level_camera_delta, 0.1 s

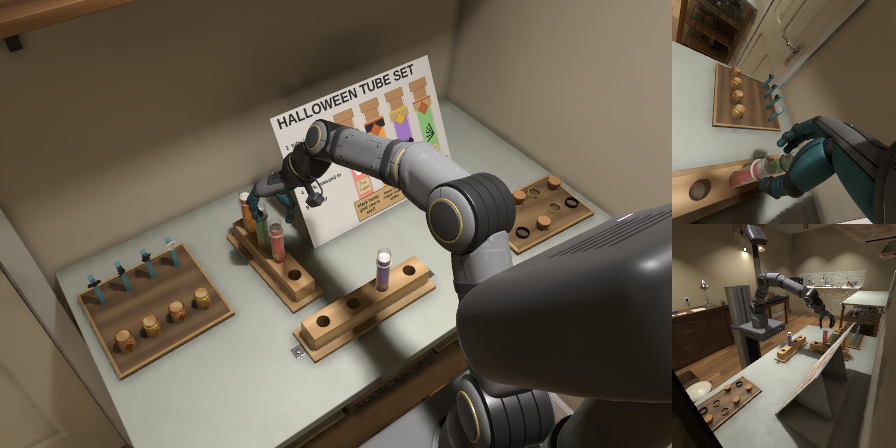R -118 781 730, 0 100 0, -98 0 17, 44, tips 13 11 105, 20 67 106, 6 68 106. Base. Camera 960, 0 74 67, 100 0 0

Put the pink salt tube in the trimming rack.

R502522501t500500500i500500500m500499500 B500500500
